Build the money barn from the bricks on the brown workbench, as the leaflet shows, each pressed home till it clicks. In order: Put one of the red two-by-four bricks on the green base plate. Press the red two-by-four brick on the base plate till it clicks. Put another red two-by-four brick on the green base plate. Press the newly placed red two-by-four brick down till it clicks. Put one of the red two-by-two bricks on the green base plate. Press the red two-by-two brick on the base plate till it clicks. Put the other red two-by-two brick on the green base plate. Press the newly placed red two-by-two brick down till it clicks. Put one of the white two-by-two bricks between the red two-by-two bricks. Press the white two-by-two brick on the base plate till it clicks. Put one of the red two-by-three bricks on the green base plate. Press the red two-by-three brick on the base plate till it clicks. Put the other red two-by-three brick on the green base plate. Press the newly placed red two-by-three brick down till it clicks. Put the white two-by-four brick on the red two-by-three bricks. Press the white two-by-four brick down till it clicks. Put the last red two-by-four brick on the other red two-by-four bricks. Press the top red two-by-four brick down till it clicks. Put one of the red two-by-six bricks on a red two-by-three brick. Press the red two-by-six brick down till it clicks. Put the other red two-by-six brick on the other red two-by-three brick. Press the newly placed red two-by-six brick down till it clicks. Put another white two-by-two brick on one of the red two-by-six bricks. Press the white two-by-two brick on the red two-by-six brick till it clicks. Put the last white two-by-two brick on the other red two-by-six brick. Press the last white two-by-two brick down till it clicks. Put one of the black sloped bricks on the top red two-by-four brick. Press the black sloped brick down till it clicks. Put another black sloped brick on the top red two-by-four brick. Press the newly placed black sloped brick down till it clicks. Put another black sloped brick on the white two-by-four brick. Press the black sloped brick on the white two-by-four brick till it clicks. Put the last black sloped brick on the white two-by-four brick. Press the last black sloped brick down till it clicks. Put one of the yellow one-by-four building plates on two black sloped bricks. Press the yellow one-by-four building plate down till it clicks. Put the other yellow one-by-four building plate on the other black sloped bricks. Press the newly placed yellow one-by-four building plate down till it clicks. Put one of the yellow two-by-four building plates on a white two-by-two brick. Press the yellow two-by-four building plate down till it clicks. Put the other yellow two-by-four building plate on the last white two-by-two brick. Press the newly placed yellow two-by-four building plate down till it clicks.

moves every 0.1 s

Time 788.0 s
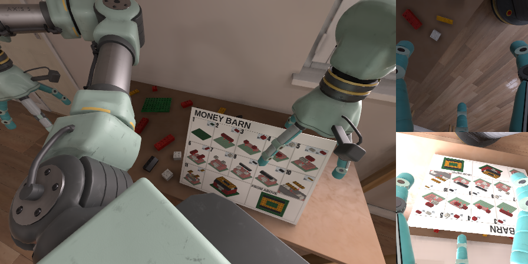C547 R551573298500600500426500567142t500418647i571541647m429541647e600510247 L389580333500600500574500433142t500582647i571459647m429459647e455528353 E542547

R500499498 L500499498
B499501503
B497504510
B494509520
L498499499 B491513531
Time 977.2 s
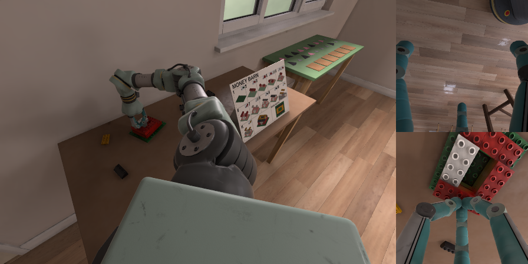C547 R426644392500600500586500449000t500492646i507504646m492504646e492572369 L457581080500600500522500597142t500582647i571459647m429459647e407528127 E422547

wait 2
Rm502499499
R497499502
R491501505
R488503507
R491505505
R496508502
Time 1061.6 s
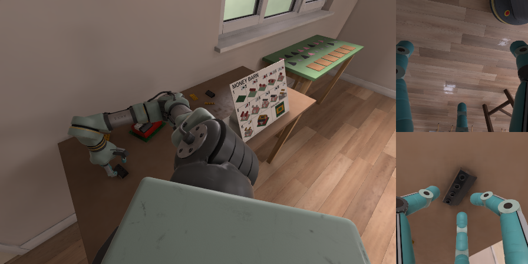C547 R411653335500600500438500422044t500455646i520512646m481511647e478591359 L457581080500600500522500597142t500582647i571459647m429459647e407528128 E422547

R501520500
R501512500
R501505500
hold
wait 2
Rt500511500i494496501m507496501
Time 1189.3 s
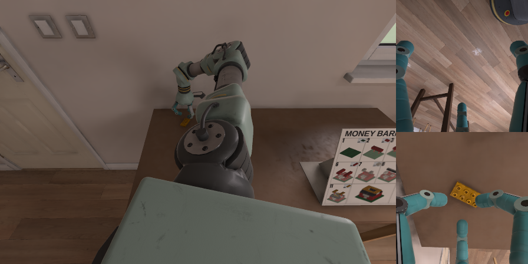C547 R484649415500600500456500410046t500467636i526515634m474515634e525556370 L457580080500600500522500597142t500582647i571459647m429459647e407528128 E422547

Rt500501497i501501498m498501499
Ri500500498
hold
Rt500500499
hold
hold
R500498499
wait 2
R500503499
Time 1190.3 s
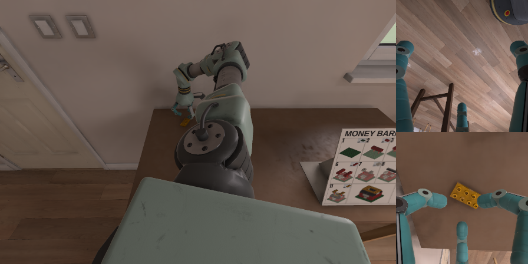C547 R483649415500600500456500410048t500468633i528516632m472516633e525556370 L457580080500600500522500597142t500582647i571459647m429459647e407528128 E422547

R500509499
R501517499
R501523499
R502524500
R501522500
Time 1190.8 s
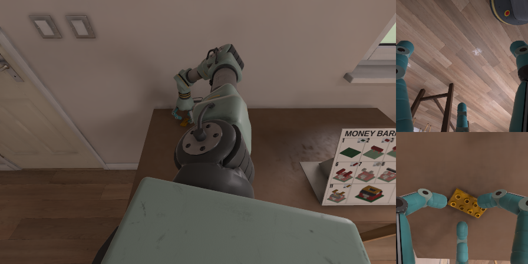C547 R483657415500600500456500410048t500468633i528516632m472516633e521558370 L457580080500600500522500597142t500582647i571459647m429459647e407528128 E422547

R501517500
R500511499
R501506499
hold
hold
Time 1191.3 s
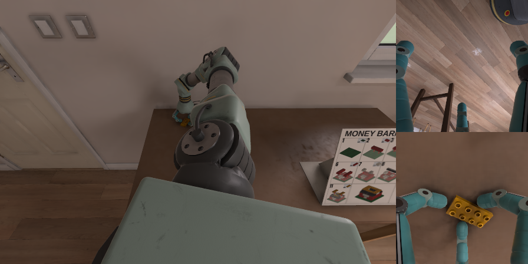C547 R483662416500600500456500410048t500468633i528516632m472516633e518561371 L457580080500600500522500597142t500582647i571459647m429459647e407528128 E422547

hold
Rt500503500i496498500m504498500
Rt500504500m504497500
Ri496498500m504497500
Ri496498500m504497500
Rt500506500i496497500m505498500
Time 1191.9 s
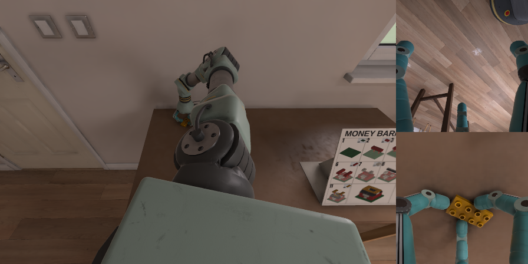C547 R483662415500600500456500410038t500472633i523513632m477513633e518561371 L457580080500600500522500597142t500582647i571459647m429459647e407528128 E422547

Ri496497500m505498500
Ri501500500m501500500
Rt500500499i497499498m503498498
Rt500503497i491496495m508495495
Rt500506495i486493492m513493492
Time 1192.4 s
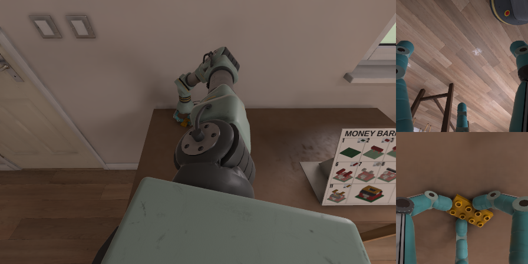C547 R483662415500600500456500410034t500476632i522512632m478511633e518560371 L457581080500600500522500597142t500582647i571459647m429459647e407528128 E422547

Rt500507496i486493492m514493492
hold
Rm515495492
Ri485495492
Rm515497492
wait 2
R500489499
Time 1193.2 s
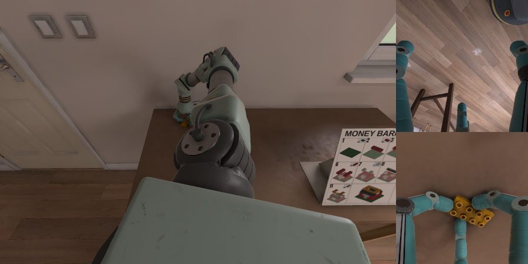C547 R483662415500600500456500410032t500477631i522511632m478510633e518561371 L457580080500600500522500597142t500582647i571459647m429459647e407528128 E422547

R501477499t500505498
R505459499500499500500
R513447498500497500500i484495491m516497491
R529444495500490500500
R547449493500483500500e554477485
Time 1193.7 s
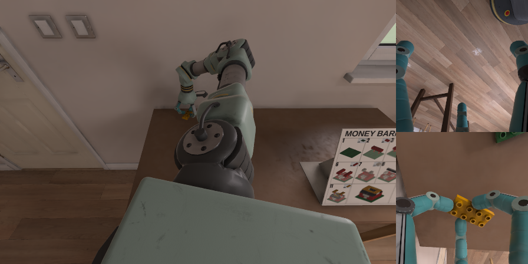C547 R489645415500600500461500408032t500478631i523511633m478510633e528554369 L457580080500600500522500597142t500582647i571459647m429459647e407528127 E422547

R562460491500475500500m516498491e557477480
R570470490500470500500i484496491e557480476
R574481489500466500500t500504498e552480474
R575487489500465500500e547484474
R576495488500465500500e542487474
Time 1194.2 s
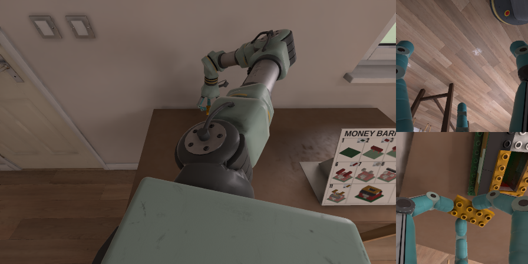C547 R517635411500600501504501400032t500478631i523511633m479511633e551545359 L457581080500600500522500597142t500582647i571459647m429459647e406528128 E422547

R574500488499466500500e538493474
R568507490499470500500
R558512491500475500500
R540517494500483499500t500503499
R524519496500490499500
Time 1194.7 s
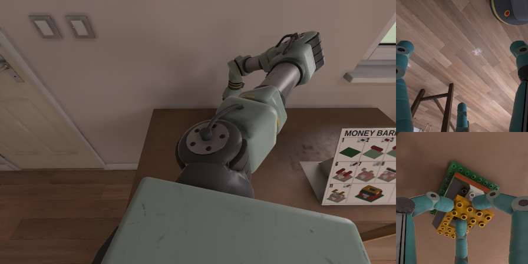C547 R541639407500600500540500408032t500478631i523511633m479510633e563544350 L456580080500600500522500597142t500582647i571459647m429459647e406528128 E422547

R510514499
R504507499
Rm517498491
hold
Rt500502499
Ri483497491
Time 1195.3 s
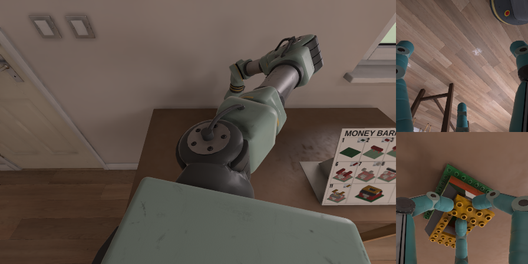C547 R543642406500600500542499409032t500478632i523511633m479511633e563546351 L456580080500600500522500597142t500582647i571459647m429459647e406528128 E422547

R500501499i483497490m516499491
R499504499
R499506499m517499491
R499505499
R500504499
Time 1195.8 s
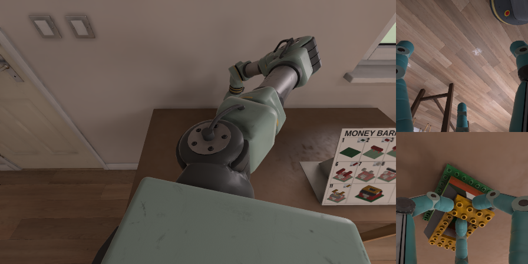C547 R542644406501600500542499409032t500478631i523511633m479511633e563547351 L456580080500600500522500597142t500582647i571459647m429459647e406528128 E422547

R500503499
R500503499t500501500
Ri482497490
hold
R501500498
R502500499
R501500500i482498490
